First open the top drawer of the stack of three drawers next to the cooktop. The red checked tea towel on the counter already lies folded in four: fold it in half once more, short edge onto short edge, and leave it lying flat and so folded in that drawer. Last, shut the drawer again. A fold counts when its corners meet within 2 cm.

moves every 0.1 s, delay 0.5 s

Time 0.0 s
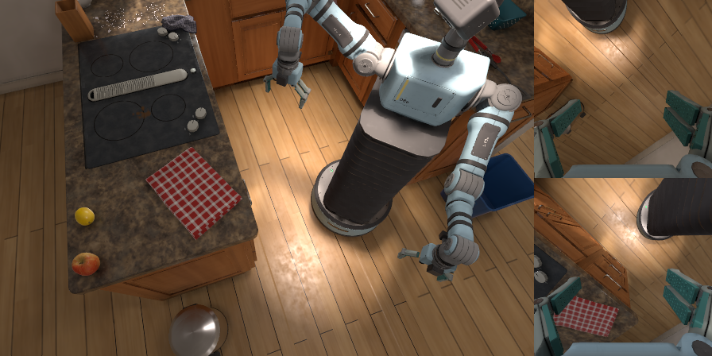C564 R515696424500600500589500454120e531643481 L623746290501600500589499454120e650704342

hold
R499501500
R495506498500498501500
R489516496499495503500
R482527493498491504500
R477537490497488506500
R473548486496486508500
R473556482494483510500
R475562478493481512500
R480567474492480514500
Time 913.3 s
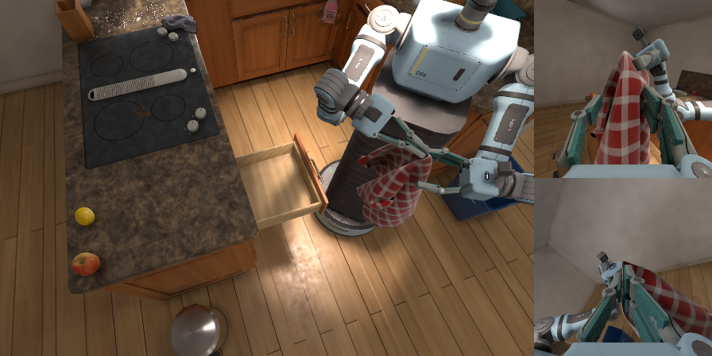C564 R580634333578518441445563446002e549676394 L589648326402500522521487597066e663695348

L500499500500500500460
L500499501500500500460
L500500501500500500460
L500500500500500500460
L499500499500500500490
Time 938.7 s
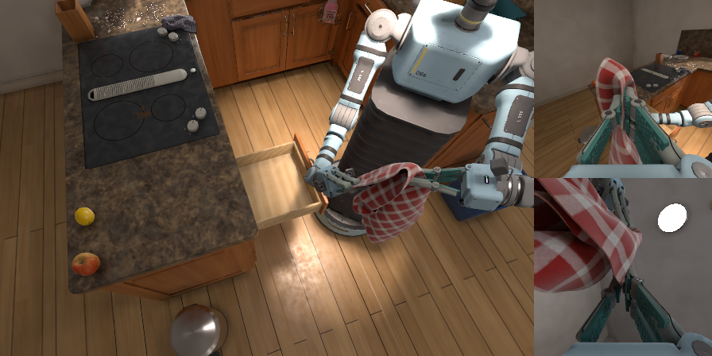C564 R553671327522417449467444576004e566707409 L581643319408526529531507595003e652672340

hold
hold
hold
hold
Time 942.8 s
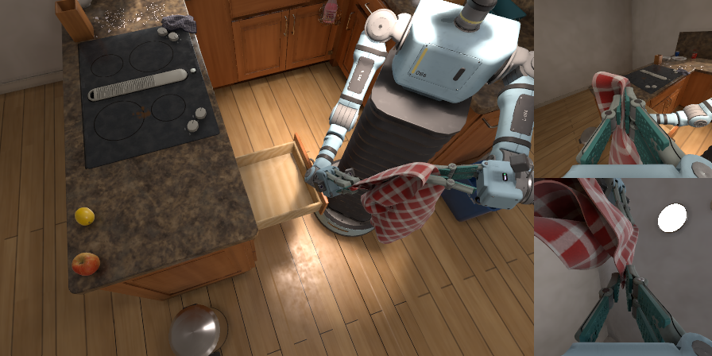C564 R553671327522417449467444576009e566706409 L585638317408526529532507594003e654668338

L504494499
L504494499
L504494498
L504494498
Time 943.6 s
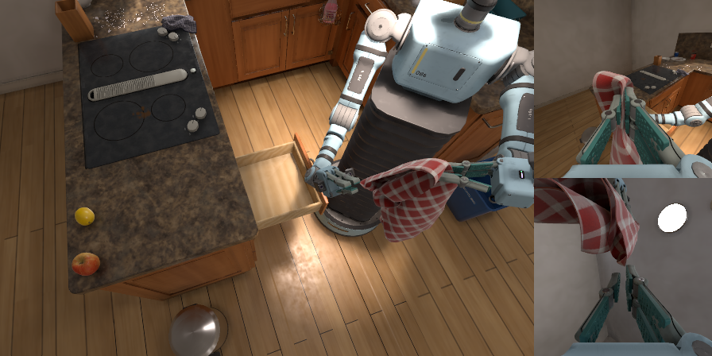C564 R553671327522417449467444576009e566706409 L588632316408526530532507594003e657664336

hold
hold
hold
hold
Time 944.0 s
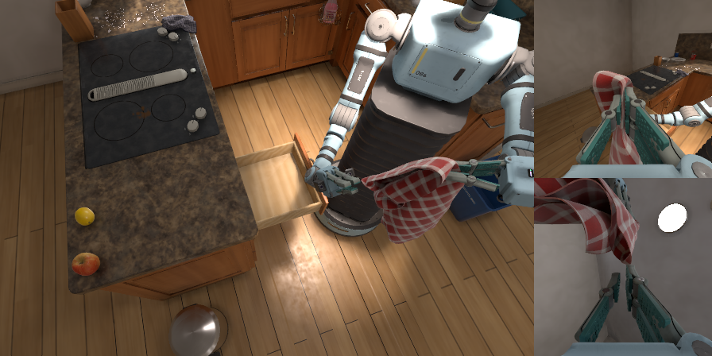C564 R553671327522417449467444576009e566706409 L590630316408526529532507594003e658662335

hold
hold
hold
hold
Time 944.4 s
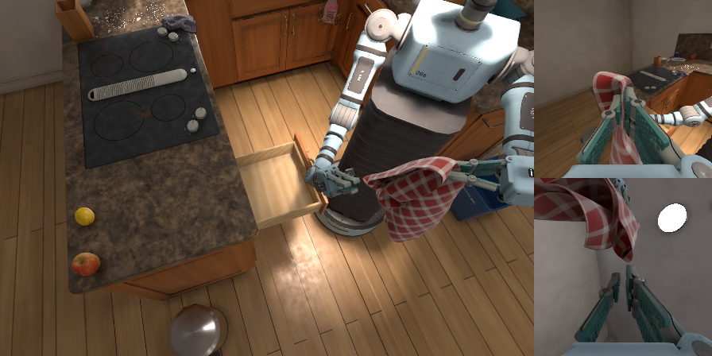C564 R553671327522417449467444576009e566706409 L590630316408526529532507594003e658662335

hold
hold
hold
hold
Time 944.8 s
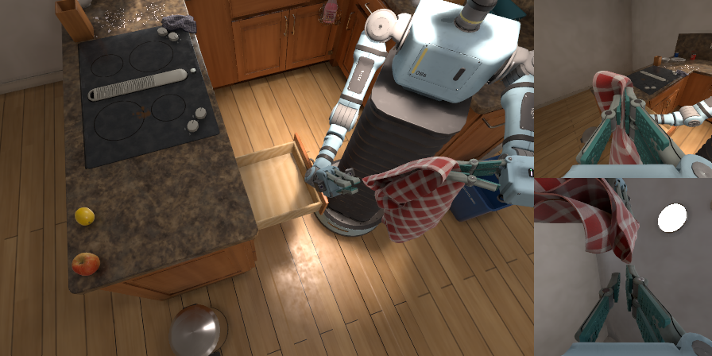C564 R553671327522417449467444576009e566706409 L590630316408526529532507594003e658662335

hold
hold
hold
hold
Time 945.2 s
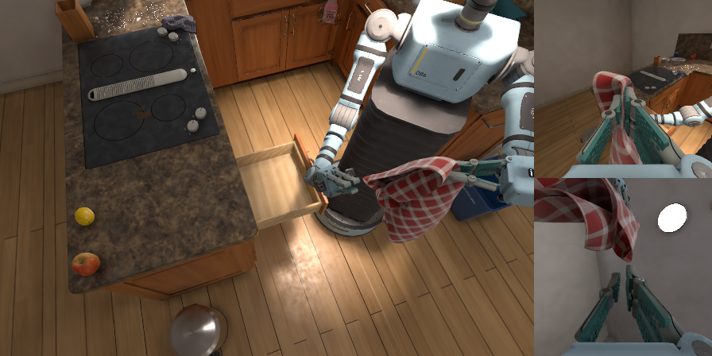C564 R553671327522417449467444576009e566706409 L590630316408526529532507594003e658662335

hold
hold
hold
hold
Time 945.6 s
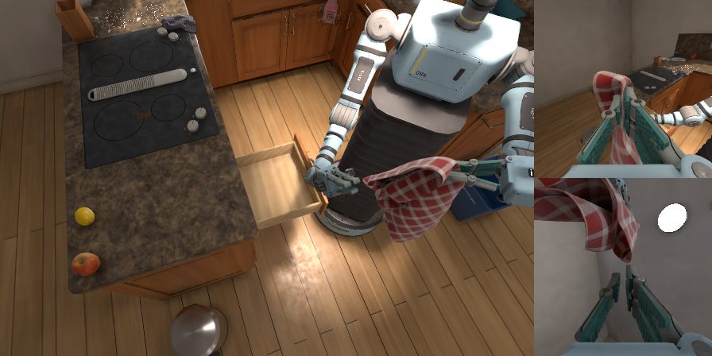C564 R553671327522417449467444576009e566706409 L590630316408526529532507594003e658662335

hold
hold
hold
hold
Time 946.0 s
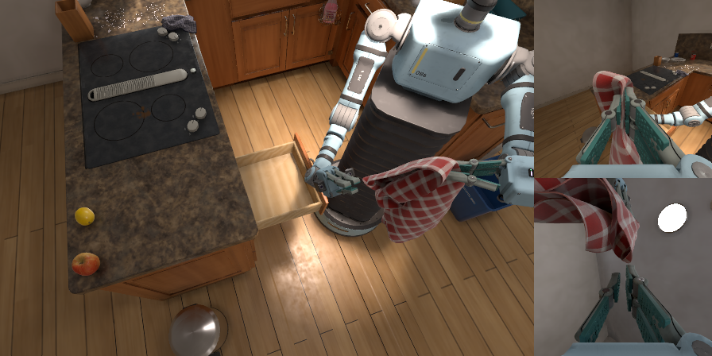C564 R553671327522417449467444576009e566706409 L590630316408526529532507594003e658662335

hold
hold
hold
R499499503504499503515
R498497506507497506500
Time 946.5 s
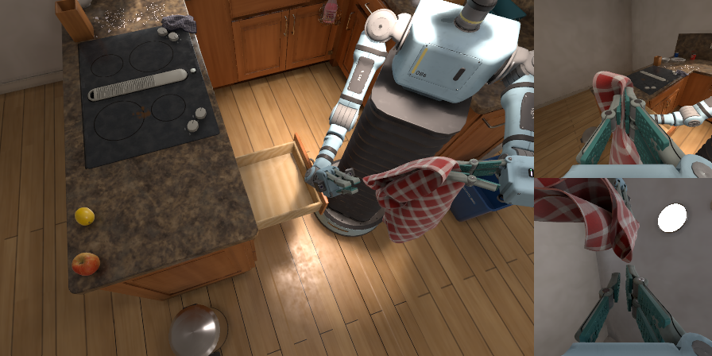C564 R553671327522417449467444576009e566706409 L590630316408526529532507594003e658662335

R497497510510496509500
R496497511511495510500 L500499501
R496497511511495511500
R497497509511495511500
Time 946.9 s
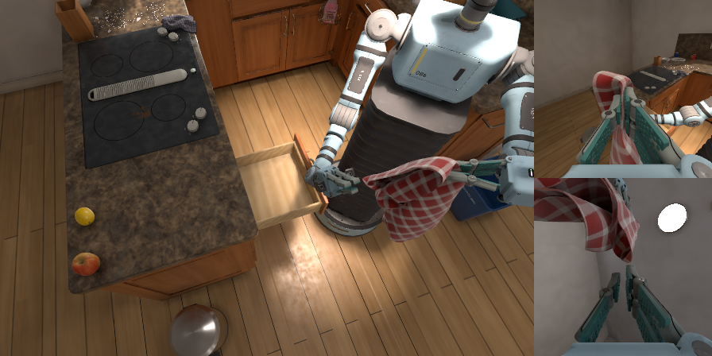C564 R553671327522417449467444576009e566706409 L590630316408526529532507594003e658662335

R499497507511495511500
R501497506510495512500
R502496504508495513500
R503496503508495514500
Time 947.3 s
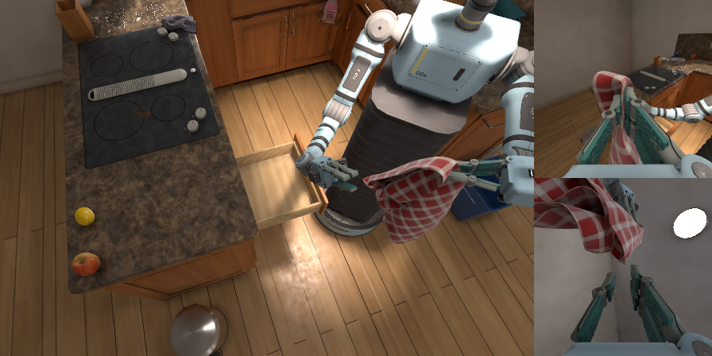C564 R551670331536430438471429564024e562710417 L590630316408526530532507594003e658661335

R503496501508495514500
R503496501507495513500
R503496500506495511500
R502497500505496509500
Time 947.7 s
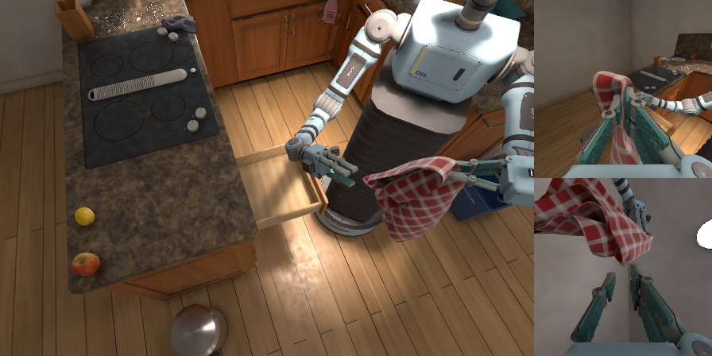C564 R551669334551448432481416550024e553709423 L590630316408526530532507594003e658661335

R501499500503498506500
hold
hold
hold
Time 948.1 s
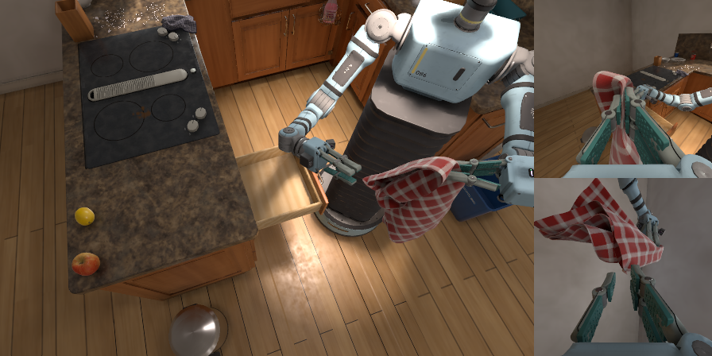C564 R552668334564467431495408540024e547704422 L590630316408526529532507594003e658661335

hold
hold
hold
R503499499
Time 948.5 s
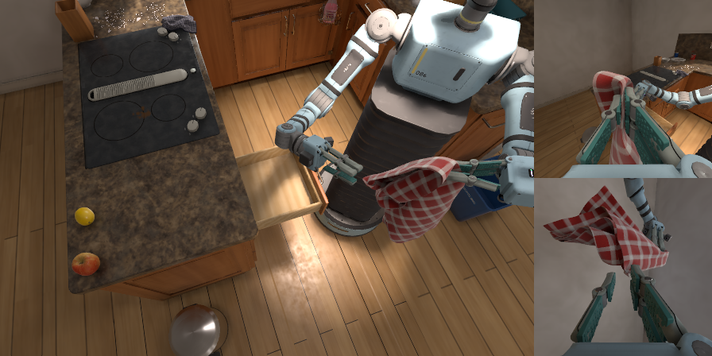C564 R552667334568474432500407536024e544701421 L590630316408526529532507594003e658661335

R506498497
R508497496
R508497496
R507497496
R507498496
R507498496
R506498496
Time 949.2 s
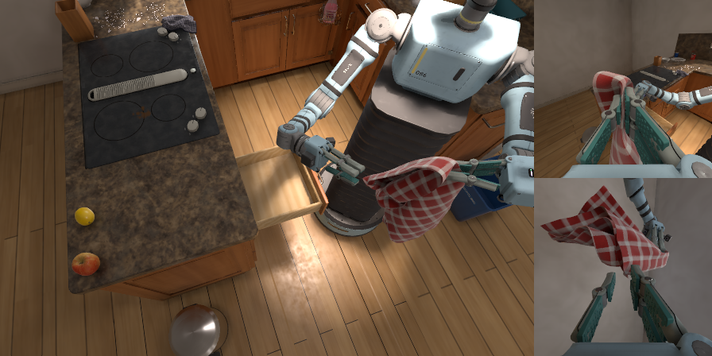C564 R554667333568474432500407536024e545702420 L590630316408526529532507594003e658661335

R504498498
hold
hold
hold
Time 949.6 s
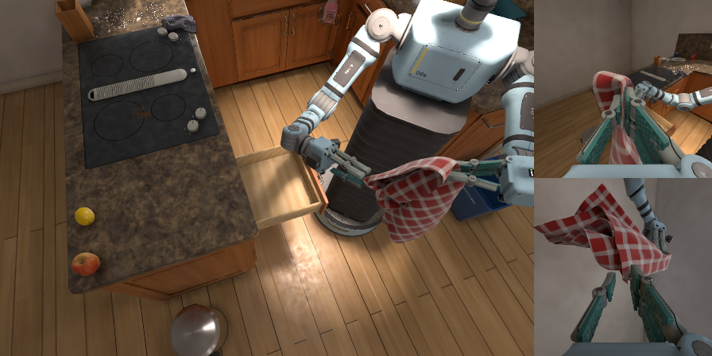C564 R557666331568474432500407536024e547702418 L590630316408526529532507594003e658661335

hold
R500500500
R500500500500500500476
hold
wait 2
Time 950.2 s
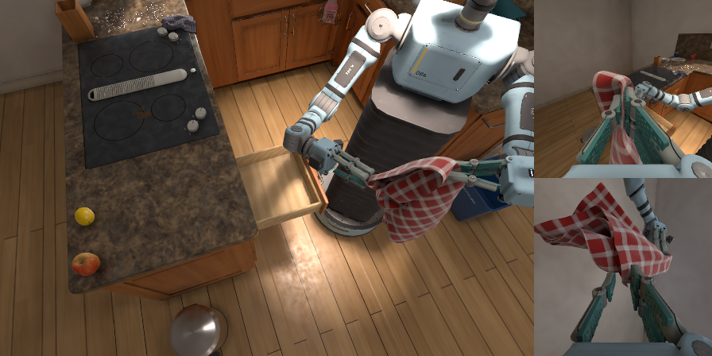C564 R558665330568474432500407536024e548702417 L590630316408526529532507594003e658661335

hold
hold
hold
hold
hold
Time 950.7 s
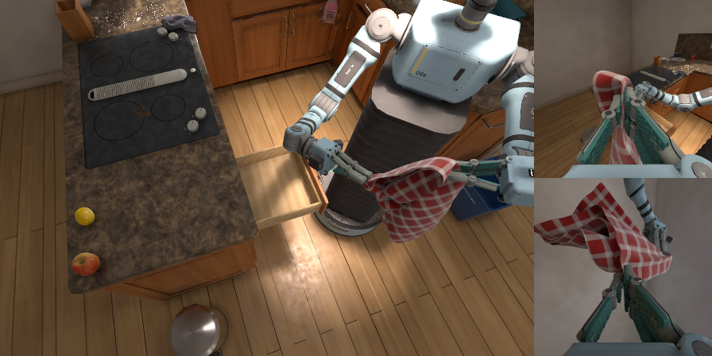C564 R558665330568474432500407536002e548702417 L590630316408526529532507594003e658661335

hold
hold
hold
hold
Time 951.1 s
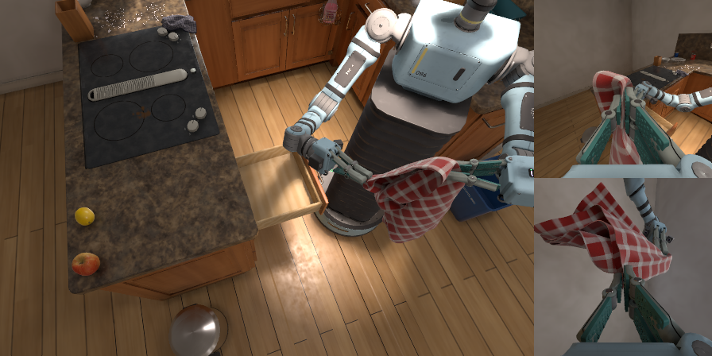C564 R558665330568474432500407536002e548702417 L590630316408526529532507594003e658661335

hold
hold
hold
hold
hold
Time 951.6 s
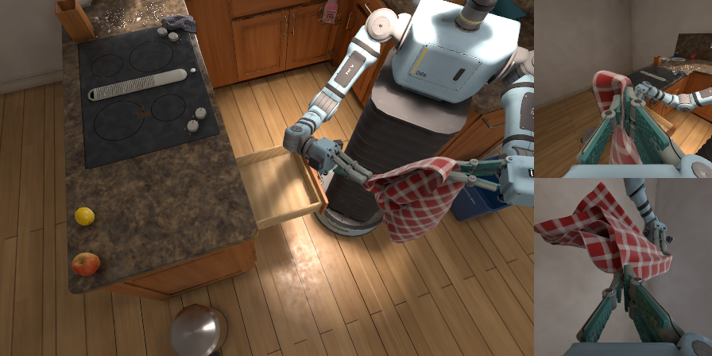C564 R558665330568474432500407536002e548702417 L590630316408526529532507594003e658661335

R500502500497501496500
R499504499494501492500
R499504498492501490500
R499504498492501489500
R500505498492502489500
R500505498491502488500
R500505498490501489500
R500504498490501489500
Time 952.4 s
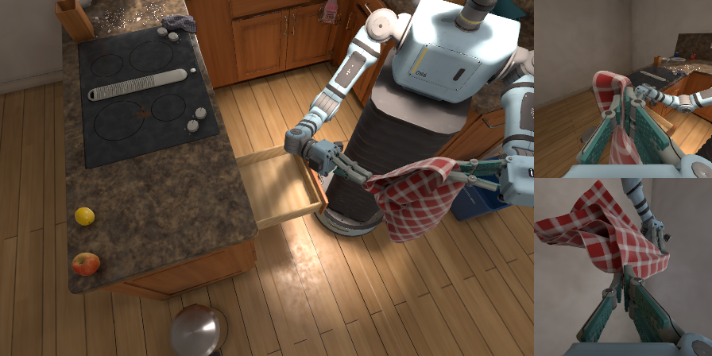C564 R558666330566467433496409540002e550704418 L590630316408526529532507594003e658661335

R500504497491500489500
R500504497491500489500
R501504497491500489500
R502503497491500489500
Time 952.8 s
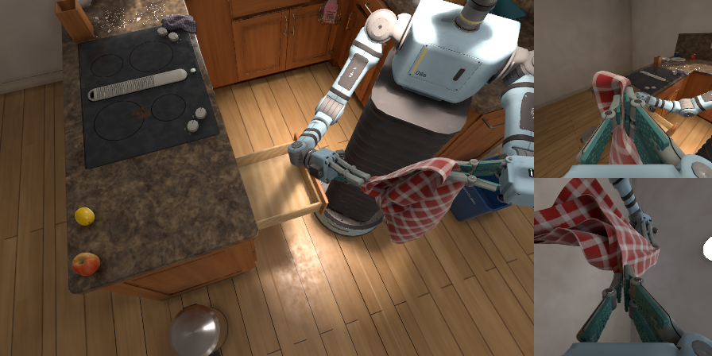C564 R558668329557446438480418553002e556706416 L590630316408526529532507594003e658661335

R502503497492500490500
R501502497493500492500
R500501499
R500500500499500499500
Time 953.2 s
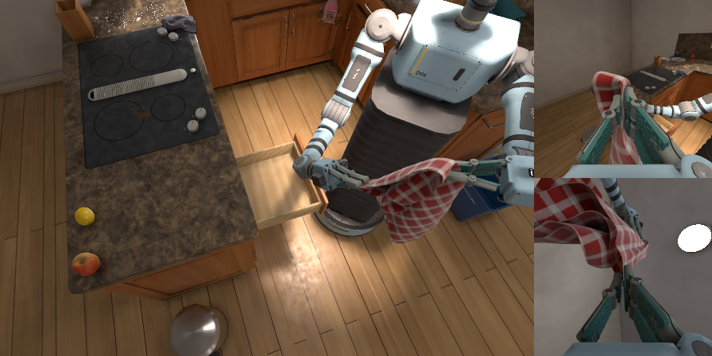C564 R558670328548431445470429563002e560705412 L590630316408526529532507594003e658661335

hold
R500500501
hold
hold
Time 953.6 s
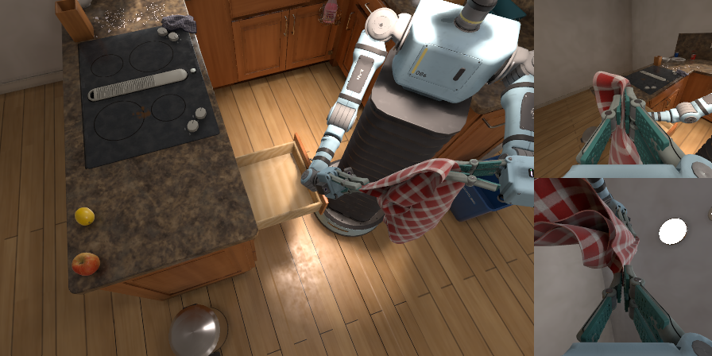C564 R558671327537419455460442571002e563701405 L590630316408526529532507594003e658661335

hold
hold
hold
hold
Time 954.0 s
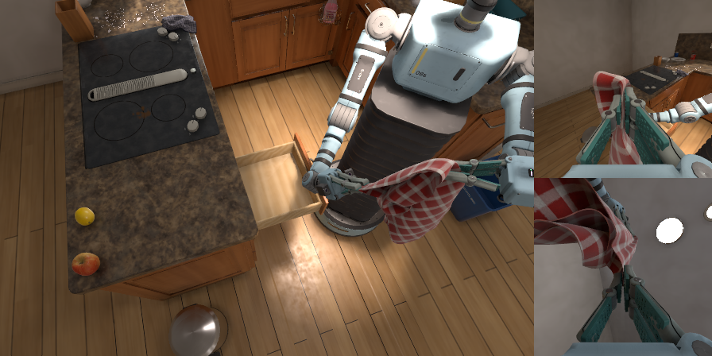C564 R558671327536418455460443572002e563701404 L590630316408526529532507594003e658661335

hold
hold
hold
hold
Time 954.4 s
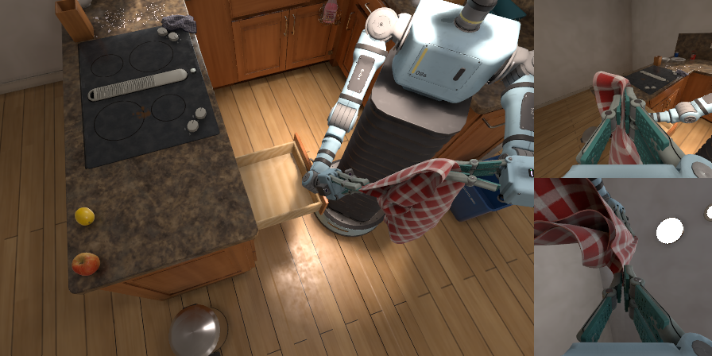C564 R558671327536418455460443572002e563701404 L590630315408526529532507594003e658661335

hold
hold
R500500501500500500523
hold
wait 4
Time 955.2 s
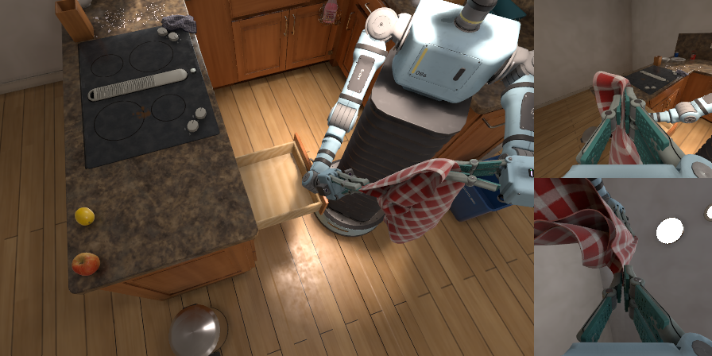C564 R558671327536418455460443572002e563701404 L590630316408526529532507594003e658661335

hold
R498504503501501501500
R496508507502501502500
R494510509503501502500
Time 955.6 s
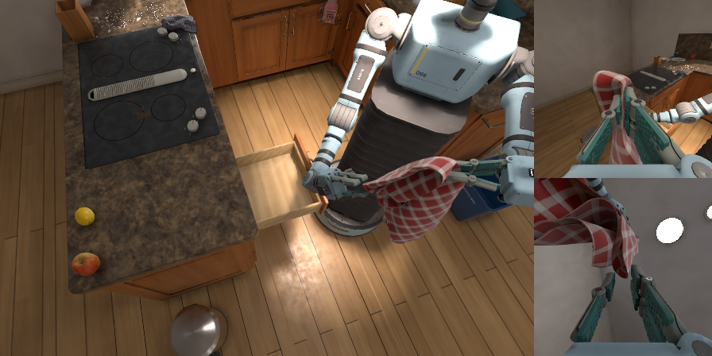C564 R558671327536418455460443572025e563701404 L590630316408526529532507594003e658661335

R494509509503502502500
R494507509503502502500
R494507510502501503500
R494506510502502504500
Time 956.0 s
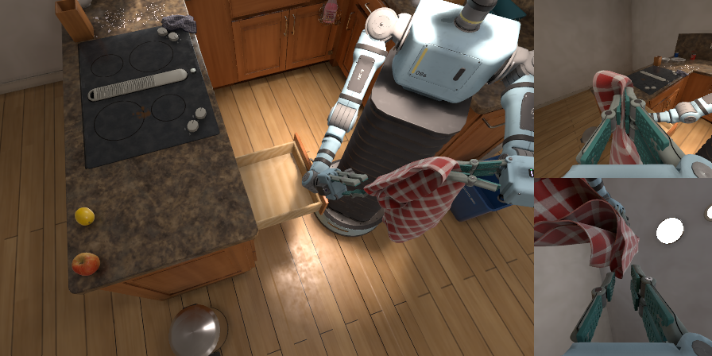C564 R558672327536419455460443572025e563701405 L590630315408526529532507594003e658661335

R495504510502505506500
R495503511502508509500
R495504513503510512500
R494505514504511514500
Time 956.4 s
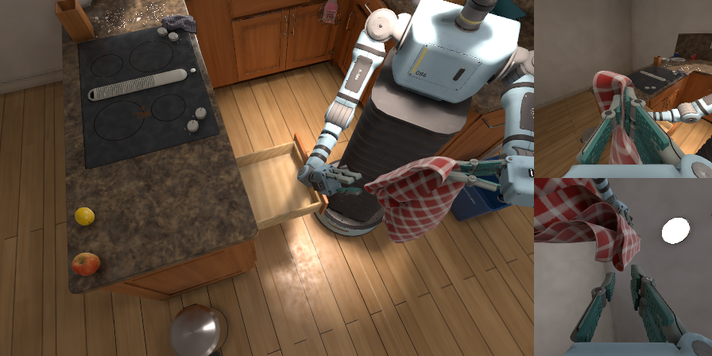C564 R555676331538422450464438570025e562706411 L590630316408526530532507594003e658661335

R493505515504512515500
R493504517503512515500
R493504517503511514500
R494503516504511514500
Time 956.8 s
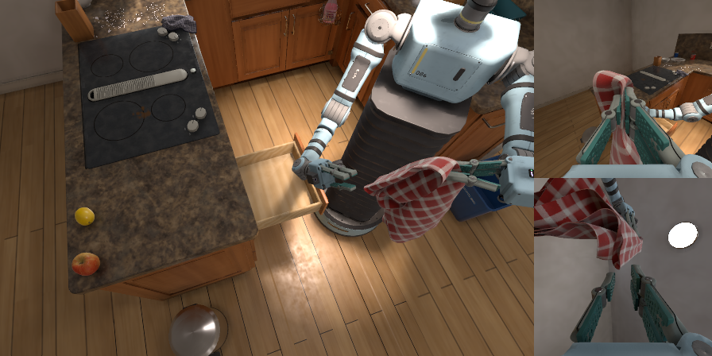C564 R553678335541428444475432569025e560710418 L590630315408526530532507594003e658661335

R495502516503511514500
R496502516502511514500
R498502515502510515500
R499500514501509516500
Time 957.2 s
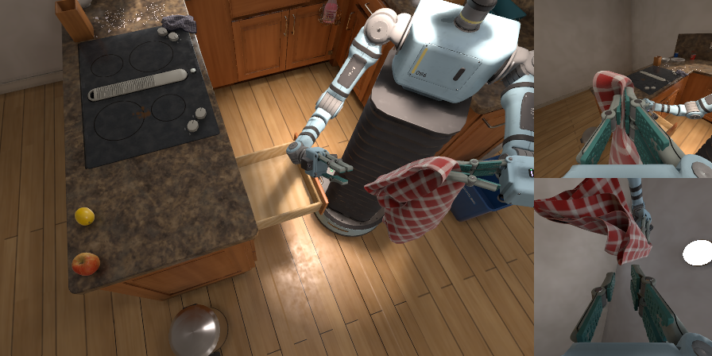C564 R550680341545441433503425567025e556714431 L590630316408526530532507594003e658661335

R500499513499508516500
R501499513499508516500
R502498513499508517500
R503497513499508517500
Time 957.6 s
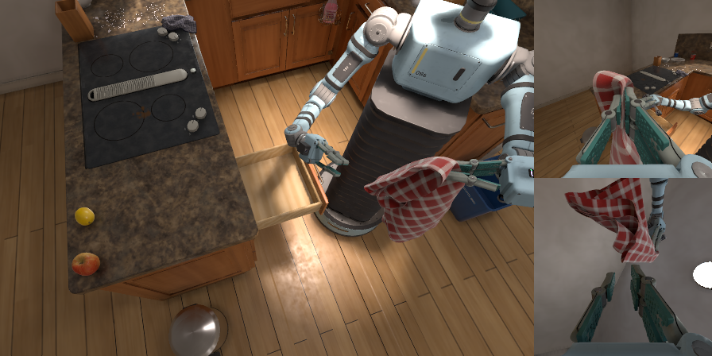C564 R548681348544455422529425560025e552715445 L590630316408526530532507594003e658661335

R504497512499507517500
R504496512499507517500
R504496511499507516500
R504497510499507515500
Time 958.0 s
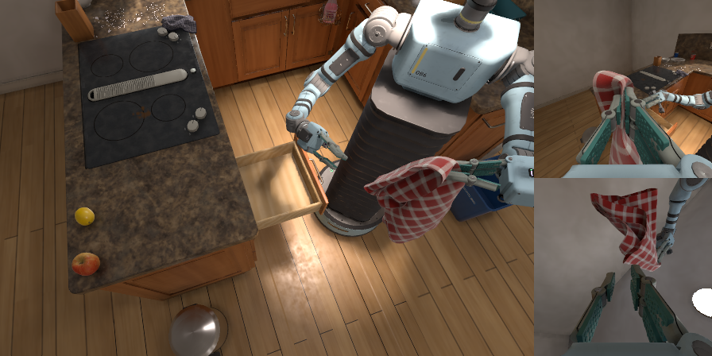C564 R547681353542466416554435553025e547712456 L590630316408526530532507594003e658661335

R503498509499506513500
R502498505499503507500
hold
hold
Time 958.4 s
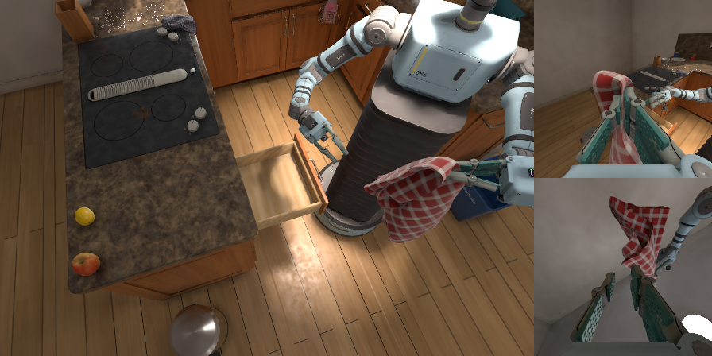C564 R548680359539477411574451546025e542707466 L590630316408526530532507594003e658661335

hold
R500500500
hold
L500500500497499500500
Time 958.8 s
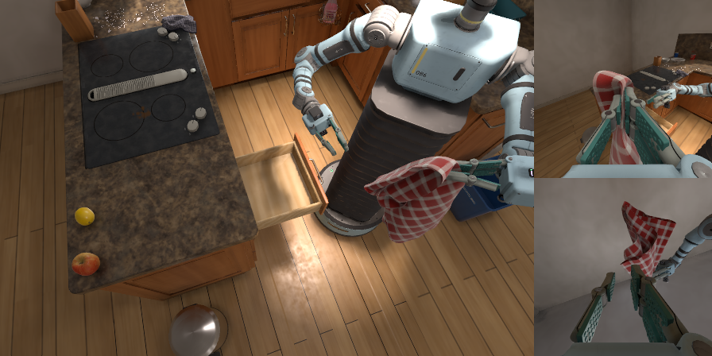C564 R549679362535483408586466539025e539702473 L590630316408526530532507594003e658661335

L498502500492499501500
L496503499487500502500
L494503499484500502500
L494504499483499501500
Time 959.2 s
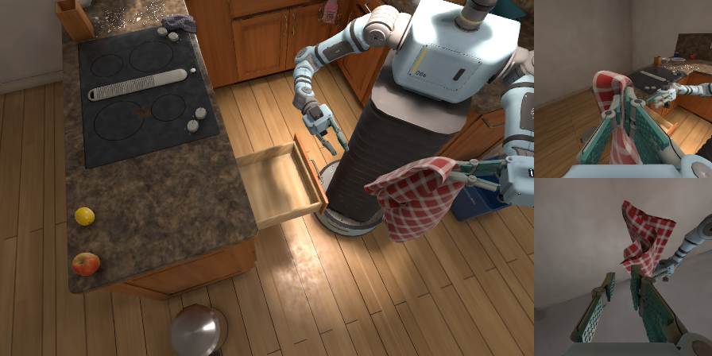C564 R549679362536482408585466540025e539702473 L590630315408526529532507594003e658661335

L494504499483499502500
L494504498483500502500
L494504498482500502500
L494503499482500502500
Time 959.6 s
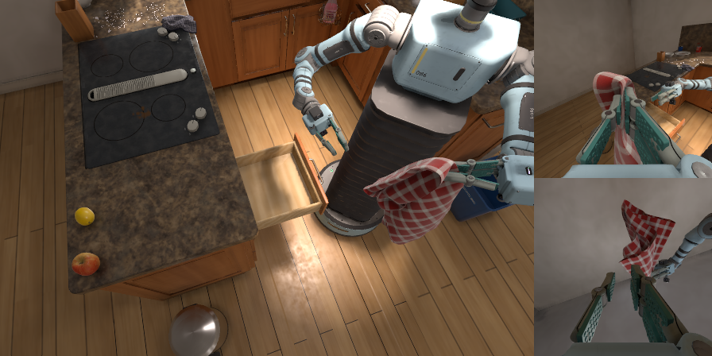C564 R549679362536482408585466540025e539702473 L589631315407528525531520593003e656663336

L495504498482500501500
L495505498483501499500
L494505498483501498500
L494504498482501498500
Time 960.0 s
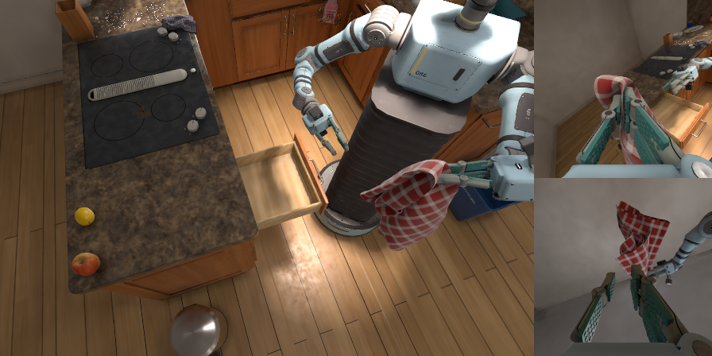C564 R549679362536482408585466540025e539702473 L586632315407531518530541586003e655664337

L495504498483501499500
L495504498483501499500
L495504498483501499500
L495504499483501499500
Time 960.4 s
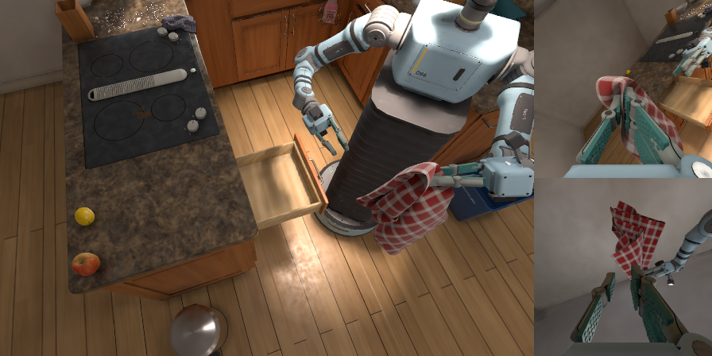C564 R549679362536482408585466540025e539702473 L584634314406533510530562572003e652666338

L495504499486500499500
L497503499491500499500
hold
L500499500498500500500
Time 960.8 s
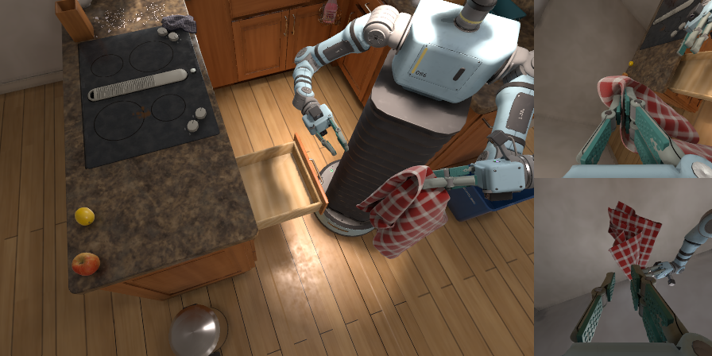C564 R549679362536482408585466540025e539702473 L581636313407537503532578554003e649667340

L501499500499500500500
hold
hold
hold
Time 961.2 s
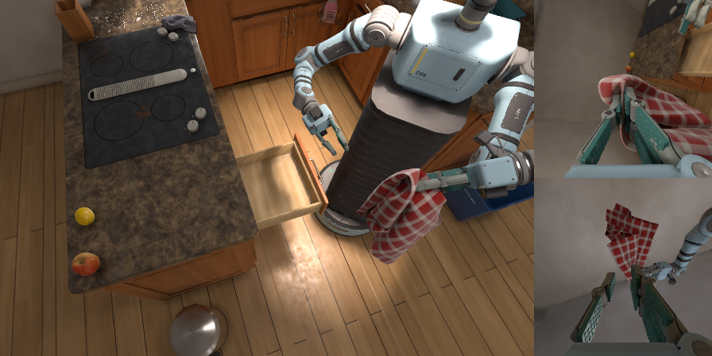C564 R549679362536482408585466540025e539702473 L579638312408538496534587537003e647669342

hold
hold
hold
hold
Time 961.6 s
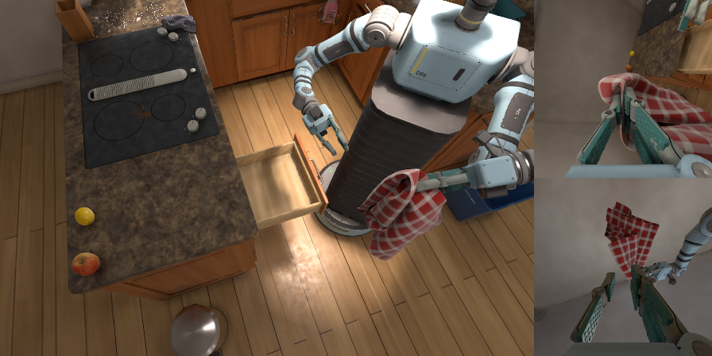C564 R549679362536482408585466540025e539702473 L579638312408538495534587536003e647669342

hold
hold
hold
hold
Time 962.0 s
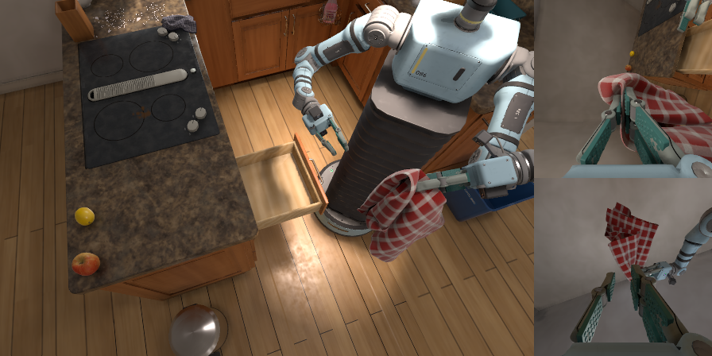C564 R549679362536482408585466540025e539702473 L579638312408538495534587536003e647669342

hold
hold
hold
hold
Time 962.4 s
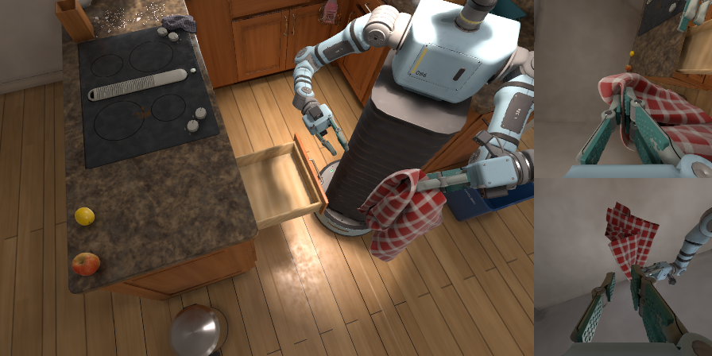C564 R549679362536482408585466540025e539702473 L579638312408538495534587536003e647669342

hold
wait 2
R499501496500495499515 L504499505500506501500
R498501491501489497500 L507498510500511503500
R498502488501484496500 L509498512501515503500
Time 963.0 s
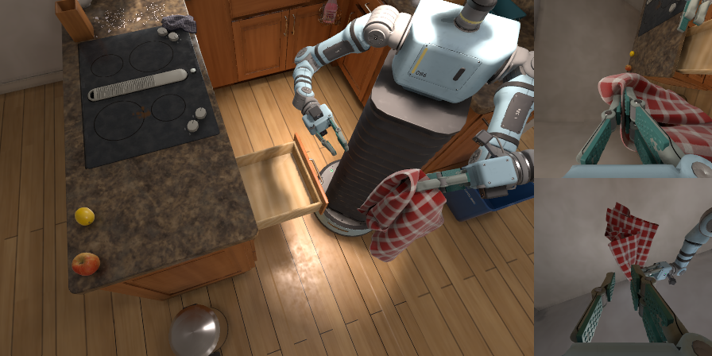C564 R549679362536482408585466540025e539702473 L579638312408538495534587536003e647669342

R497503486502482496500 L510499512501516503500
R497502486502482496500 L511498513501517503500
R497502486502483496500 L510498513501517503500
R497502487502483496500 L511498514501517503500
R497502487502482496500 L511498515501517504500
